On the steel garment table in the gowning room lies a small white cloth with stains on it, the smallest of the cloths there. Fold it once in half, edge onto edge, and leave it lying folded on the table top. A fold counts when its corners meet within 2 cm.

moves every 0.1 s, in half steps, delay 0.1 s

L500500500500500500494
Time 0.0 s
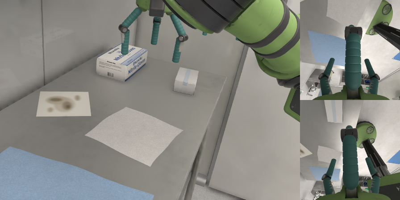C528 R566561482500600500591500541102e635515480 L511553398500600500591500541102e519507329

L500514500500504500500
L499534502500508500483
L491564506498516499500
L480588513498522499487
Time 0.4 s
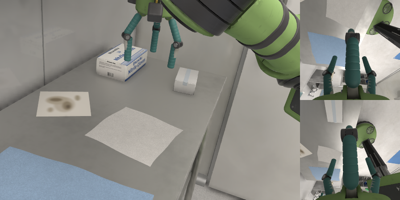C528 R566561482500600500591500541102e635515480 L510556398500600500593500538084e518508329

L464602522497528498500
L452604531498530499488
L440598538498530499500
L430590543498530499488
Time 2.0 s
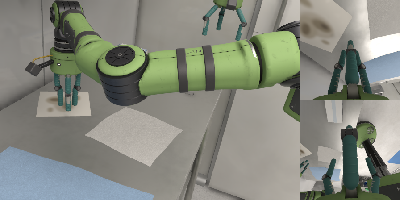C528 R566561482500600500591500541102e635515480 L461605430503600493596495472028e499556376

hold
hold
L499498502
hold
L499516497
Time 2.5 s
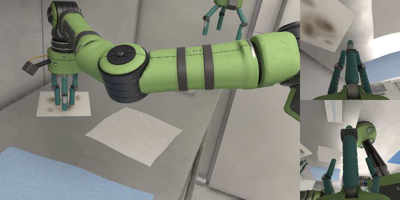C528 R566561482500600500591500541102e635515480 L459606431502600493595496470028e500557379

L500546493
L501562491
L502558494
L501540498
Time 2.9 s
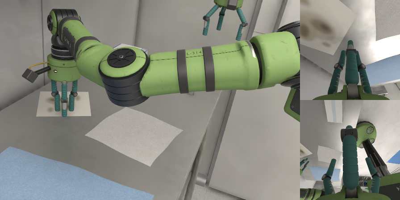C528 R566561482500600500591500541102e635515480 L459612430502600493595496470028e500559378

L500526500
L500514500
hold
hold
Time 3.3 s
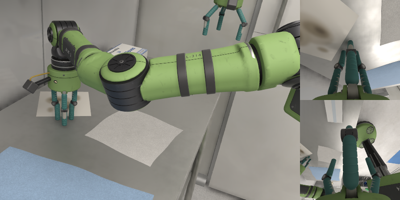C528 R566561482500600500591500541102e635515480 L459617430501600493595497470028e501560378

hold
L499504502
L498502506
L496502517
L494500525
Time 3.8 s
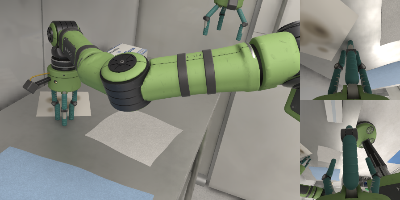C528 R566561482500600500591500541102e635515480 L459617430502600493595497470028e501561378

L493496533502500501500
L494490536504500500500
L493484533508500503500
L492482531514500504500
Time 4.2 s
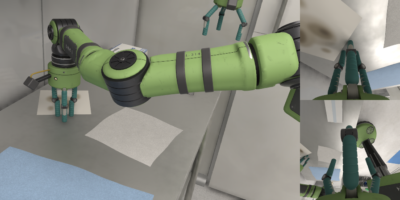C528 R566561482500600500591500541102e635515480 L458616435502600494595497470028e501561383

L492482528525500506500
L492482528533500507500
L492484528537500509500
L493484529537500509500e495496445
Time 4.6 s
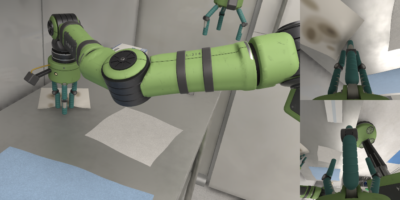C528 R566561482500600500591500541102e635515480 L457613440498600507596503471028e501560381

L494488532533500507500
L493490529527500505500
L496494521
hold
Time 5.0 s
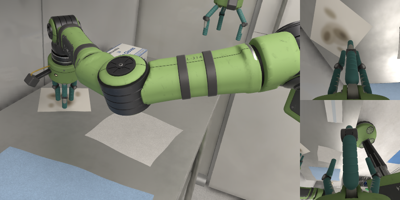C528 R566561482500600500591500541102e635515480 L456611445494596527595514472028e500560373

hold
hold
hold
L496512510489498507500
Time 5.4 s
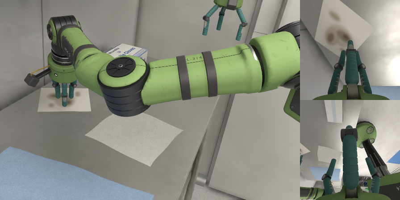C528 R566561482500600500591500541102e635515480 L456610447493595530595515473028e500560373

L491522518474496514500
L489528529464496520500
L486526529461496520500
L492520521473496513500
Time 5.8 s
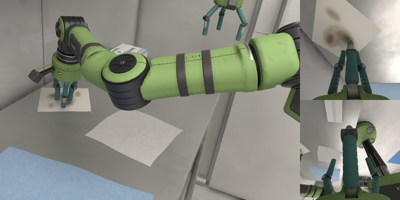C528 R566561482500600500591500541102e635515480 L454614450485598515594519472028e501562381

L496512507486498508500
L500506493
L502504482
L506504468
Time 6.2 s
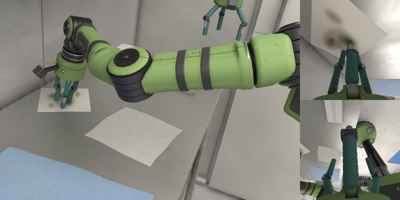C528 R566561482500600500591500541102e635515480 L454616451480598506593521471028e503562389

L509504456
L513504446500500500500
L514504445
L512504451
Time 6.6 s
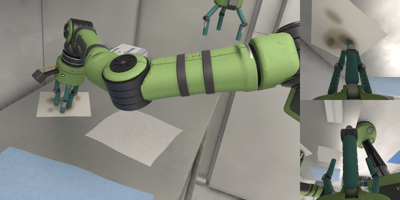C528 R566561482500600500591500541102e635515480 L455616444480598506593521471028e501562381

L510504461
L505504477
hold
hold
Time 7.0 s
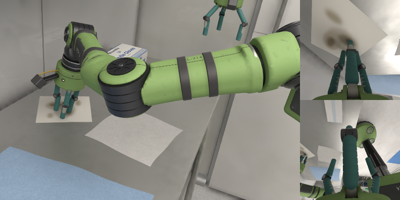C528 R566561482500600500591500541102e635515480 L457616438480598506593521471028e500561373

hold
L503494488498500496500
L508486477494500491500
L510480461491500485500
L517482451490500479500
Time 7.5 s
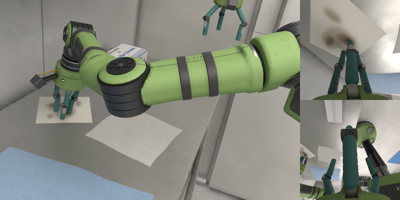C528 R566561482500600500591500541102e635515480 L457615436482598505594519471028e500560371

L519490441488500478500
L520502439486500477500
L516512449488500481500
L513520461491500485500
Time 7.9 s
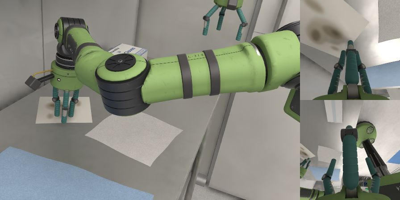C528 R566561482500600500591500541102e635515480 L460613426494600498595505470028e500557368

L508522477494500491500
L502518489
L499512502
L499506509
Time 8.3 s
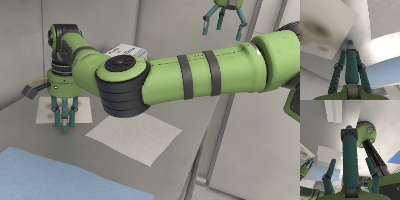C528 R566561482500600500591500541102e635515480 L462617421501600493595497470028e500557367

L495504518
L495502527
L490496534503500499500
L490490534504500500500
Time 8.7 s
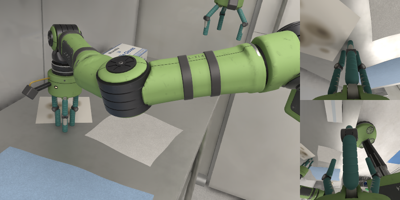C528 R566561482500600500591500541102e635515480 L461617423501600493595497470028e500559370

L490484534508498503500
L494482532514500504500
L494482532520500506500
L493486529525500506500
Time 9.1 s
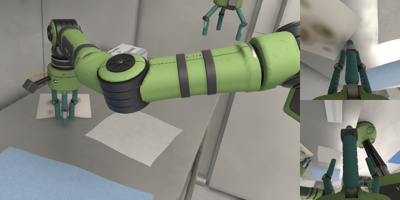C528 R566561482500600500591500541102e635515480 L460615429501600497595499470028e500559374

L492488531527500505500
L493492529527500505500
L494492520518500505500
hold
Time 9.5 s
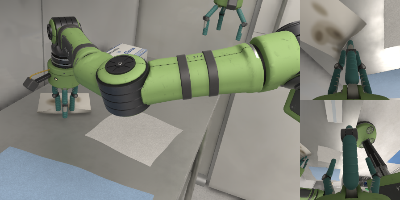C528 R566561482500600500591500541102e635515480 L459613435497599513595506470028e500559370

hold
hold
hold
L498502511508500503500
L496500521517500504500
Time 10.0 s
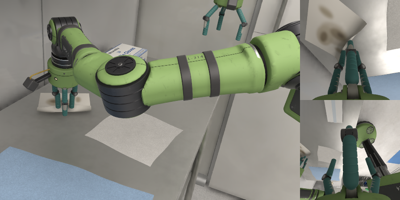C528 R566561482500600500591500541102e635515480 L458612436496599517595509471028e500558369

L493498529521500504500
L492496528521500504500
L494498520514500504500
hold
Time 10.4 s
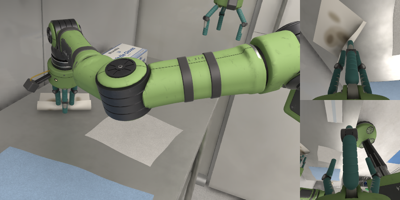C528 R566561482500600500591500541102e635515480 L457612440494596527595514472028e500559367

hold
hold
L497496512
L496492526
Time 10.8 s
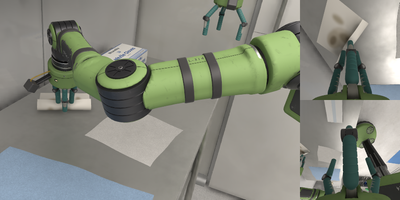C528 R566561482500600500591500541102e635515480 L457612441493595530595516473028e500559366

L494492536
L494496536
L494500525
L497500512
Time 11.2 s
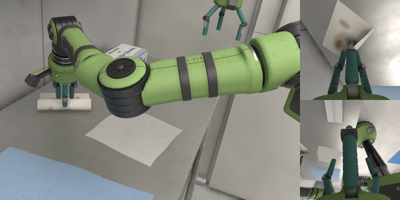C528 R566561482500600500591500541102e635515480 L456611447493595530595515472028e500561372

hold
hold
L500500500
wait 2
L501504491500500500494
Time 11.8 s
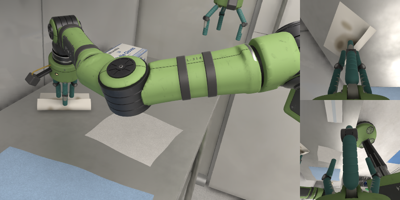C528 R566561482500600500591500541102e635515480 L456611448493595530595516473028e501561374

L505506482500500500484
L505508477
L507508478
L504506486
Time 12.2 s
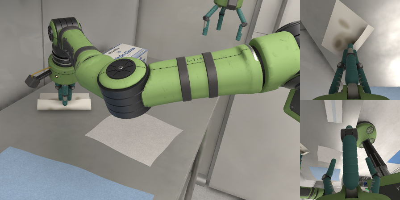C528 R566561482500600500591500541102e635515480 L456611446493595530595516473012e501561371

hold
hold
L500500500500500500495
hold
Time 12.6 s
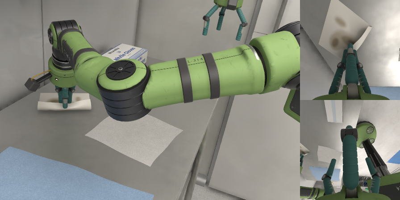C528 R566561482500600500591500541102e635515480 L457612444493595530595516473012e501560369

hold
hold
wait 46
L499498502
L497488508
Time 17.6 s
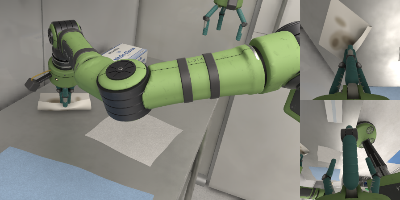C528 R566561482500600500591500541102e635515480 L457612444493595530595516473005e501560369

L495474518
L491462532
L490460546
L487466554
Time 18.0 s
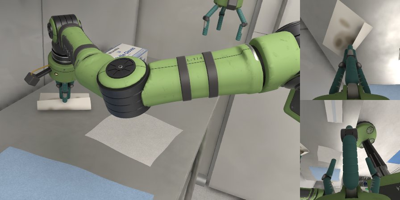C528 R566561482500600500591500541102e635515480 L456608447493595530595516473005e500560373

L489474555
L493486538
hold
L498498503
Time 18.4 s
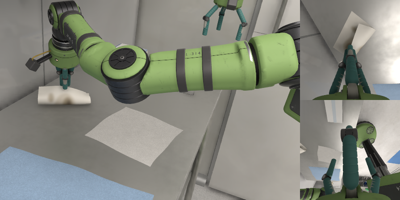C528 R566561482500600500591500541102e635515480 L454603455493595530595515472005e501559384

hold
hold
hold
hold
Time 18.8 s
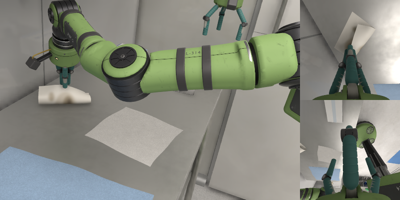C528 R566561482500600500591500541102e635515480 L454603456493595530595516472005e501559385

L500500500
hold
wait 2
L494508520
L490516541
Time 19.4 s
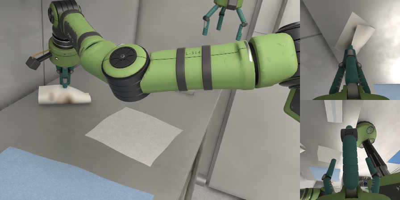C528 R566561482500600500591500541102e635515480 L454603456493595530595516473005e501559385

L489528555
L489536550500500500500
L490542541506500502500
L492542528511500502500
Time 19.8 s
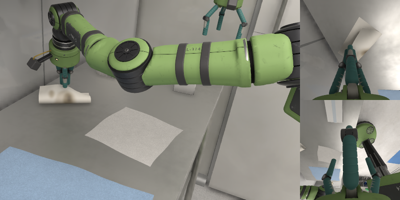C528 R566561482500600500591500541102e635515480 L452607464493595530595515473005e503559395

L495530516510500504500
hold
hold
hold
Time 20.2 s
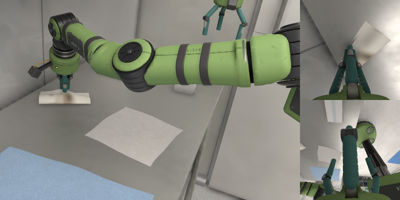C528 R566561482500600500591500541102e635515480 L451613467492594534595518473005e505560398

L500500500
hold
L498500499501500498509
L498498503
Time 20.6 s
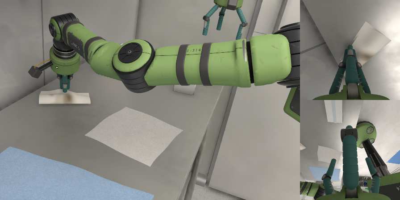C528 R566561482500600500591500541102e635515480 L451613467492593535595518473005e505561398

L499494509500500500523
L498488515
L496484517500500500522
L495480518
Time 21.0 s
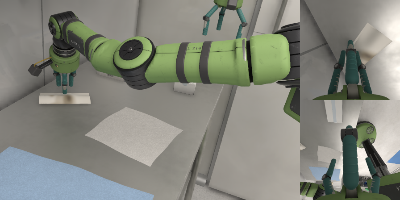C528 R566561482500600500591500541102e635515480 L451612469492593535595518473033e505559400

L496474517500500500524
L502458508
L512438496500500500529
L527420479
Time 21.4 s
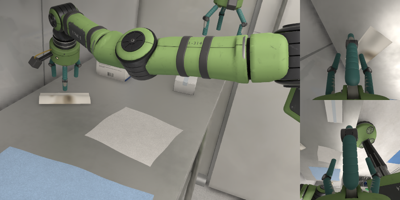C528 R566561482500600500591500541102e635515480 L450606471492593535595518473067e506556404

L545412462500500500528e471496415
L562416451e473498405
L570428445
L558454457
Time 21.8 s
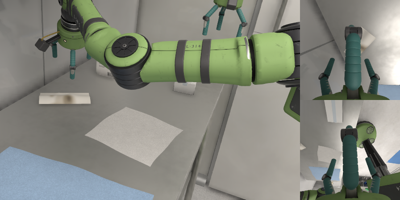C528 R566561482500600500591500541102e635515480 L458591465491593535595519474102e501555391

L533476474
hold
hold
hold
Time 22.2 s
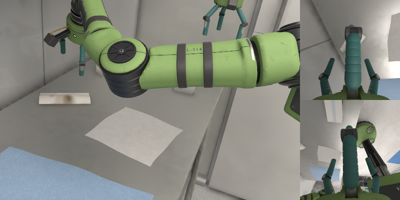C528 R566561482500600500591500541102e635515480 L464587461492593535595518473102e499555382

hold
hold
hold
hold
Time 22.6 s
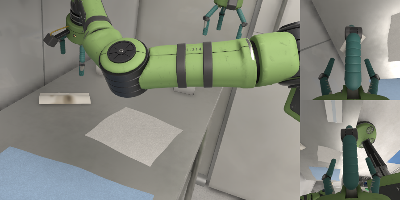C528 R566561482500600500591500541102e635515480 L464587460492593535595518473102e499555382

hold
hold
hold
hold
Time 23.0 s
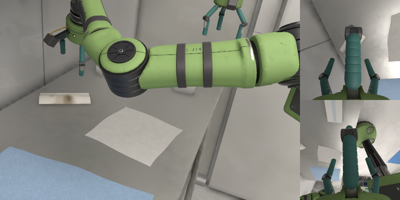C528 R566561482500600500591500541102e635515480 L464587461492593535595518473102e499555382

hold
hold
hold
hold
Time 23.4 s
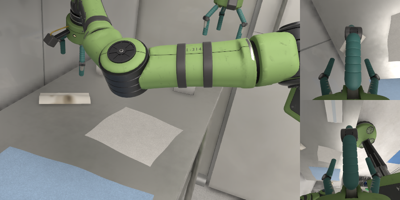C528 R566561482500600500591500541102e635515480 L464587461492593535595518473102e499555382

done
